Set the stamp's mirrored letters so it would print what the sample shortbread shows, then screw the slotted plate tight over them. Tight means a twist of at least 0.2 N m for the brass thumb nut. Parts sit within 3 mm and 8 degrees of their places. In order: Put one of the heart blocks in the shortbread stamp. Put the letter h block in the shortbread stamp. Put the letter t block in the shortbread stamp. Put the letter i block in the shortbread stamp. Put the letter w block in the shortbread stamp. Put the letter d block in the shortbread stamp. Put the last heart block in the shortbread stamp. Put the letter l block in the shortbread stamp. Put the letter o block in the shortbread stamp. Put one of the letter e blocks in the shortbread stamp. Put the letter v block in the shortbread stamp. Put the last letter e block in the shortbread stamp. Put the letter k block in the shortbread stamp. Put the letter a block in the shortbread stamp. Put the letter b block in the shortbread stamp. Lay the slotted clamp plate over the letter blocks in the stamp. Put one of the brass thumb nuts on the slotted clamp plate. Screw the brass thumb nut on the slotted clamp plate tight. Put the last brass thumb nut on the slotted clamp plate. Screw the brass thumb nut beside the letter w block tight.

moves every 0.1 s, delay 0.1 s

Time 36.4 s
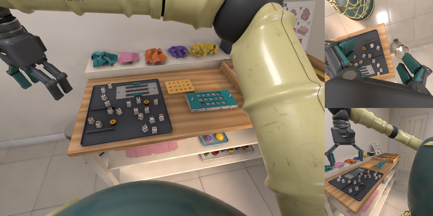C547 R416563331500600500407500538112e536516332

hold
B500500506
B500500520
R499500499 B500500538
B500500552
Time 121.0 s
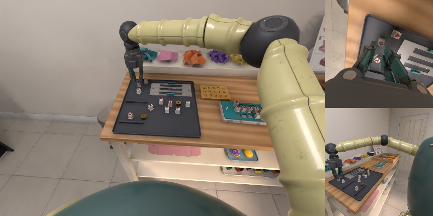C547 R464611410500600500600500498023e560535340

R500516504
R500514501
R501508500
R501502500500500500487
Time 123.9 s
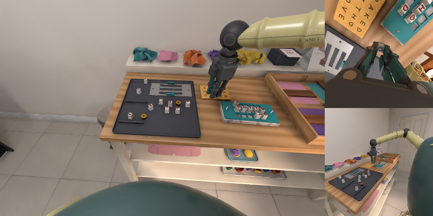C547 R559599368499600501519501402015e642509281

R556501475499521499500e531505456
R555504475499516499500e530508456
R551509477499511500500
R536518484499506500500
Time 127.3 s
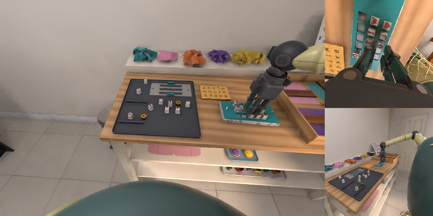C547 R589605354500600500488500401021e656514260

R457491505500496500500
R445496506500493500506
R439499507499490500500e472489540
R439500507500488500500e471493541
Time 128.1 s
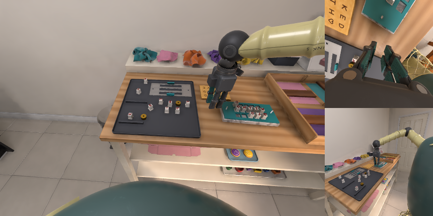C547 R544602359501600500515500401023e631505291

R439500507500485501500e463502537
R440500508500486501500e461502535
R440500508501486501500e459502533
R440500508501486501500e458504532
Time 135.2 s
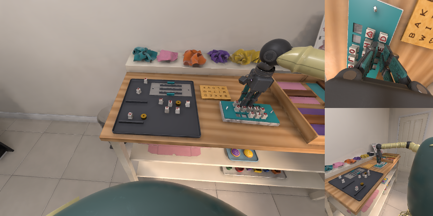C547 R593613370500600500512500599027e664549273

hold
hold
R499494499e501501499
R499487499
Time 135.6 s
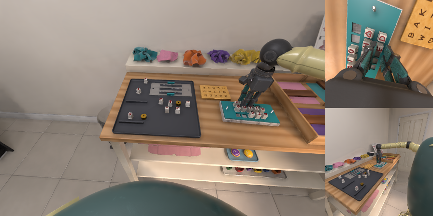C547 R593613370500600500512500599021e664549273

R499483499
R497481500
R487483503
R474486506
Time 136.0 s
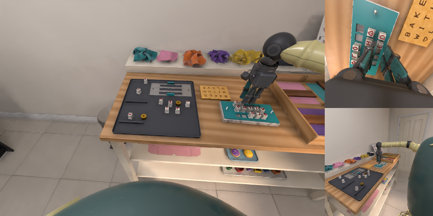C547 R592606370500600500512500599021e663546274

R458491510500502500500e482491528
R445495512500504500506e476493537
R440499513500505500500e471492541
R440499513500506500500e468491540
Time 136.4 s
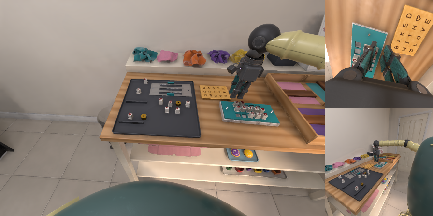C547 R570603375500600500517500599027e653542288

R440500513500508500497e465491540
R439500513500508500500e464493539
R440500513501507500500e463495537
R441500512501507501500
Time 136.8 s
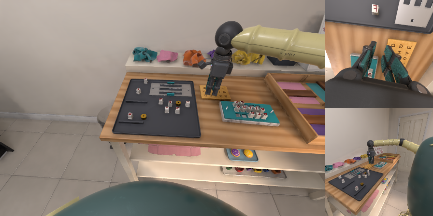C547 R543602381501600500528500596024e637538306

R441500511500508501500
R441499512500508500500
R440500512501507500500
R441500512501507501500
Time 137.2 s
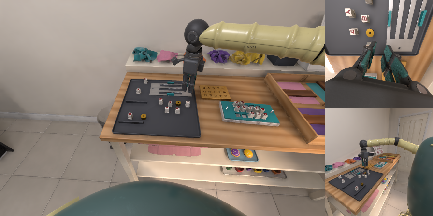C547 R521602386501600499538500593024e617535320

R442500512501508501500e453500527
R441500513500508500500
R441501513500507500500
R441503513501506501500
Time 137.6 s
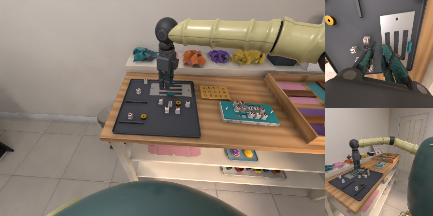C547 R495602391501600499548500588024e595535332

R445508512501505501500
R451513511501504500500
R467517508
R483518504
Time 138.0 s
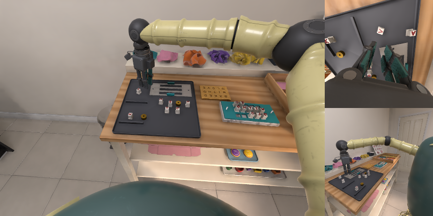C547 R472607396501600499554500584024e575537338

R496511502
hold
hold
hold
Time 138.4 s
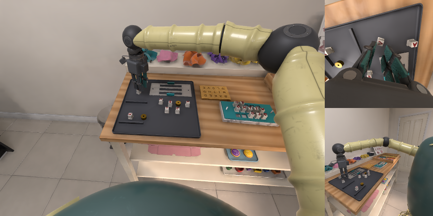C547 R470611397500600500554500584024e574539339

hold
hold
R500500499
R501500499
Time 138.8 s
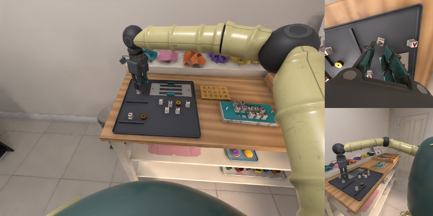C547 R470611397500600500554500584024e574539339

hold
hold
hold
R497507502
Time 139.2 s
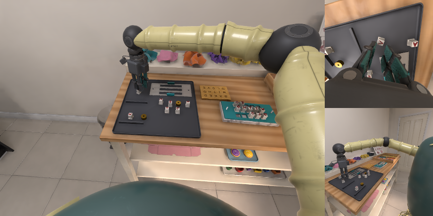C547 R470611397500600500554500584024e574539339

R495514503
R495517502
R498514501
R500508500
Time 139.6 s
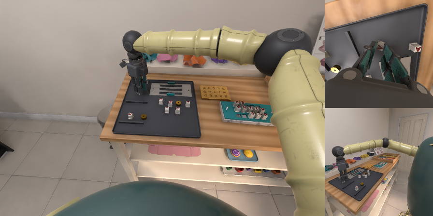C547 R469617398500600500554500584024e573542340

R500502500500500500486
hold
hold
hold
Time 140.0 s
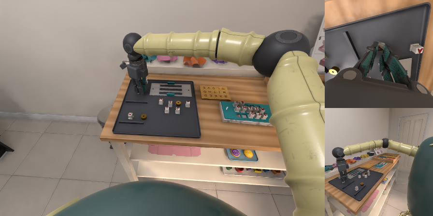C547 R469617398500600500554500584015e572542340

R500498499
R500490499500500500494
R501480499
R509466497500502500500
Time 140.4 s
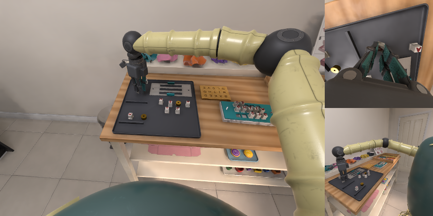C547 R469613397500600500554500584015e573540339

R519458493500506500500
R536467486500514501500
R550484481499523500500e549485481
R554496481499532500500
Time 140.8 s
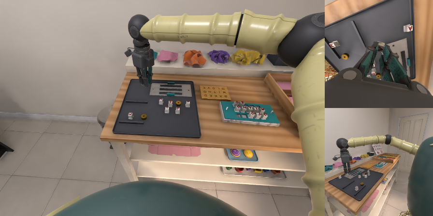C547 R483600392500600501570499571015e587531333

R551500482499536500500
R548500482499538500500
R548499482499538500500
R549500483499538500500
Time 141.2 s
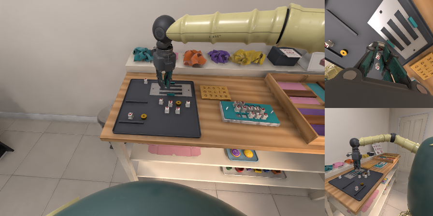C547 R507600383499600501599500516015e606524322

R548500483499538500500
R548500483499539499500e535487470
R548499482499538499500e534488469
R548500482499538500500
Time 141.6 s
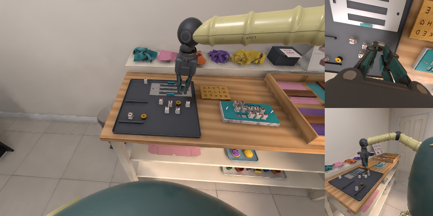C547 R525600377500600500594500466015e622518309

R547500482500538500500
R547500482500538499500
R547500483499538499500
R547499483499538500500e527493464
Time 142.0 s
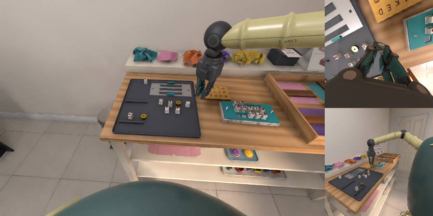C547 R546600369500600500560500420015e635512293

R548499483499538500500e526494463
R550500481499537500500e525493460
R551500481500535499500e525495458
R553503480500529499500e527502458
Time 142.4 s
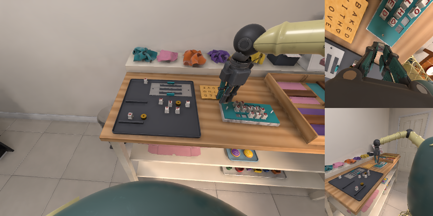C547 R568600361499600500509501400015e647510275

R552508480499521499500e527507460
R538516486499512499500
R521523494
R506521499
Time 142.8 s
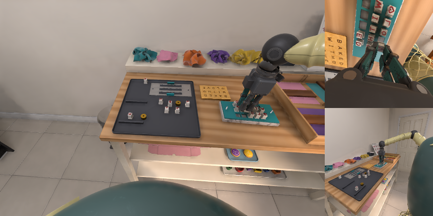C547 R584606355500600500488500401015e655514264

R501516500
R500508499
hold
R499499501
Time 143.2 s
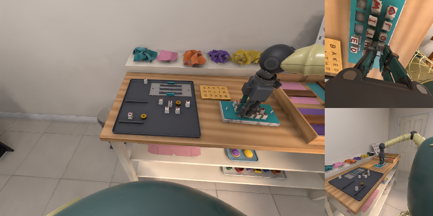C547 R585611354500600500488500401015e655516265

hold
hold
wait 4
R499500500
R499501500
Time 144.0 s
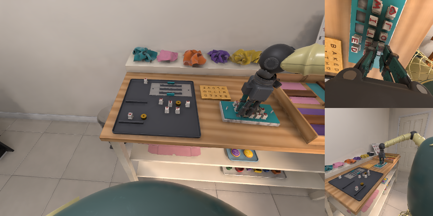C547 R585611355500600500488500401015e655516265

R499503500
R500504500
R500504500
R500504500
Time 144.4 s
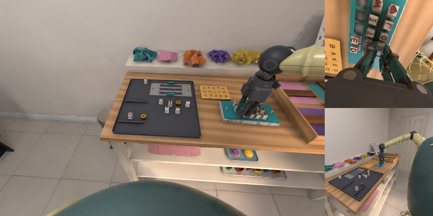C547 R585612355500600500488500401015e655516265

hold
hold
hold
R499500499
R499501498
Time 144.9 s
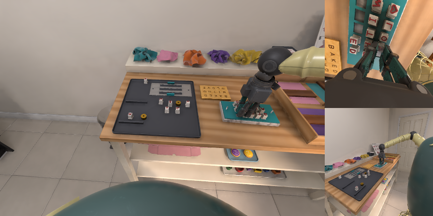C547 R585613354500600500488500401015e655516266

hold
R500500499500500501514
R500500499500500501506
hold
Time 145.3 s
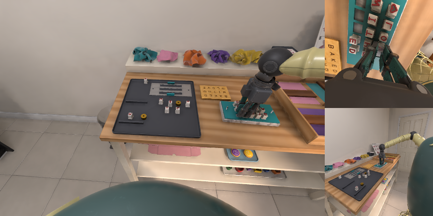C547 R585613354500600500488500401021e656517265

hold
R499499501
R499493501
R500487500
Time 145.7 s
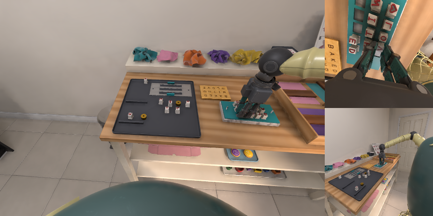C547 R585612354499600500488500401021e656516265

R500482500
R497480500
R483483503500499500500e492492507
R467487507500495499500e484491521
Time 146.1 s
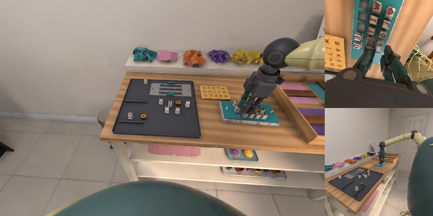C547 R582604355499600500489500401021e654513265

R452493511500486499500e477491534
R442497513500476500506e472494542
R438499514500469500500e470499546
R438500515500466500500
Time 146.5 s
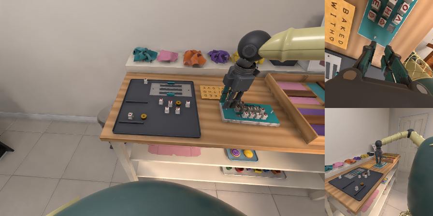C547 R559602360501600500521500402027e643510281

R438501515500464501497
R438500514500464501500
R438501514500464501500e464510543
R437501514500464501500e462513542
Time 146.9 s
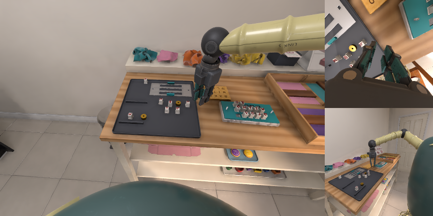C547 R532602366501600499568499427024e627512301

R438501515501464501500e460513540
R439501514501465500500e458513538
R441506513501470500500
R447513512500477501500
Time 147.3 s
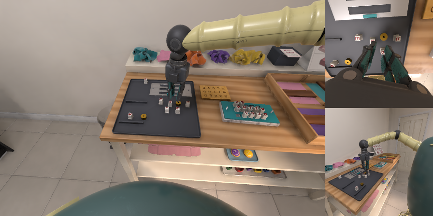C547 R505603373501600500595499469024e608518318

R463518508500486501500
R481518504
R494511501501499501500
R499504500
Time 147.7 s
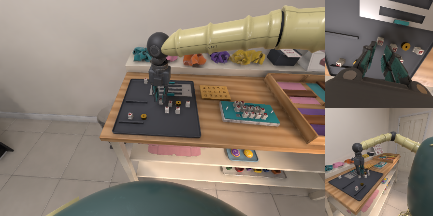C547 R494610375500600500598500482024e599522325

R500501500
hold
R501501501
R501507503500498500500
R501513505500497500500
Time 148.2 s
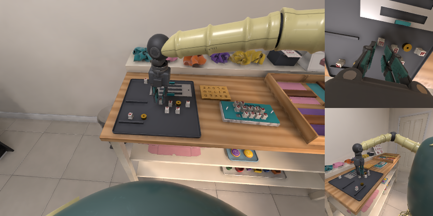C547 R495611375500600500598500482024e600523325

R500516504
R500514502
R500508500
R500502500500500500486
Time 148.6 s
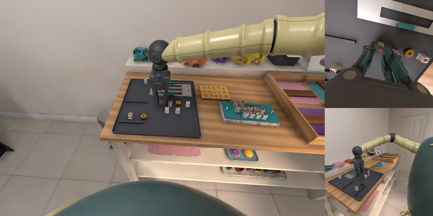C547 R495617377500600500599500484024e599526327

hold
hold
hold
R499498499
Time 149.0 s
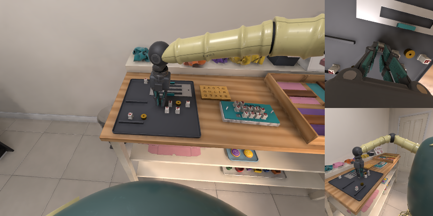C547 R495617377500600500599500484015e599526327

R499490499500500500494
R501480500
R509466498500502500500
R520459495500506500500
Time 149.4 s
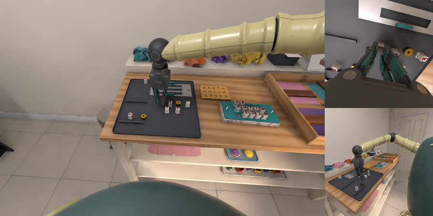C547 R495611376500600500599500484015e601522324

R537468490500515500500e531481474
R551483487500525500500e540486469
R558494486499532500500e543487465
R558499485499535500500e540488464
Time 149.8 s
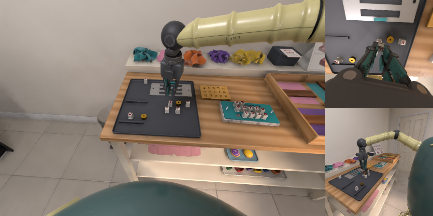C547 R513599372499600501590501457015e617514310

R558501485499537499500e538488462
R559501486499537499500e536490461
R559500486499537499500e535491459
R559499486500537500500e533492458
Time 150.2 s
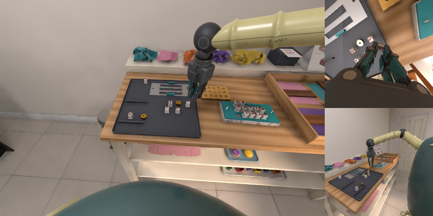C547 R538600365500600500555500416015e633510293

R559499485500537499500e532493456
R560500485499536499500
R558504485499530499500
R553509487499522499500
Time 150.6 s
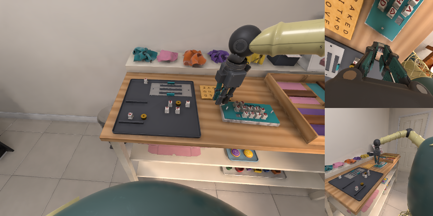C547 R564600359499600500504500400015e647509274

R537517491500512499500
R520523495500505499500
R507522499e506511502
R501516500e503509504
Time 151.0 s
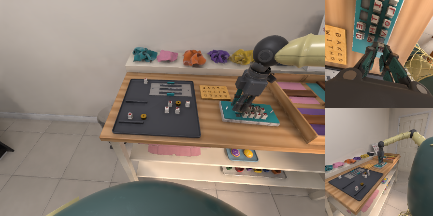C547 R578607355500600500487500401015e652513268

R500509500
hold
hold
R501501500
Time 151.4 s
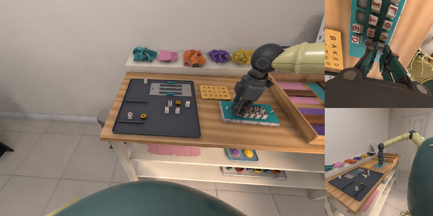C547 R578610355500600500487500401015e652514269

R501503500
R501504500
R500503500
R500504500
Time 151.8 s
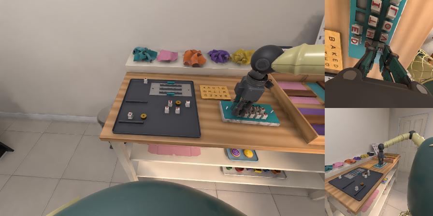C547 R579612355500600500487500401015e652514269

R500505500
hold
hold
R499500499
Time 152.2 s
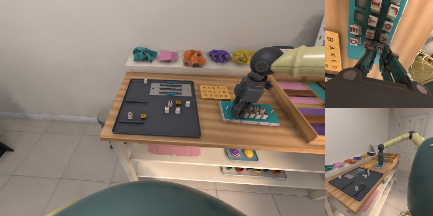C547 R579613355500600500488500401015e653515270

R499500498
hold
R500501499500500500514
R500501499499500500506
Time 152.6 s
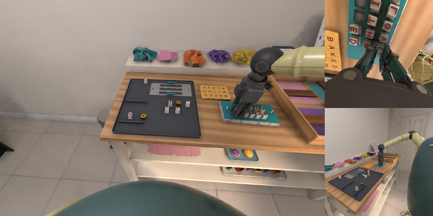C547 R579613355500600501488501401015e653515269

hold
hold
R499498500
R499493501
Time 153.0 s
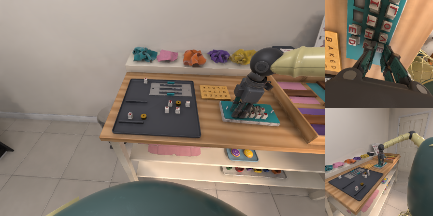C547 R579613355500600500488500401021e653515269

R500487501
R500482501
R497480500
R485482500500499500500
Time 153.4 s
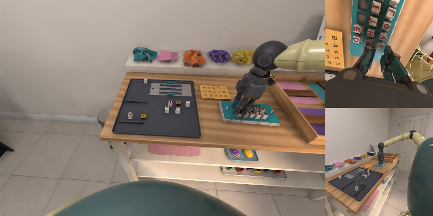C547 R578606355500600500488500401021e652512268

R469486499500497500500
R452491499500491500500e480490525
R441496499500485500506e475493534
R437500498500479500500
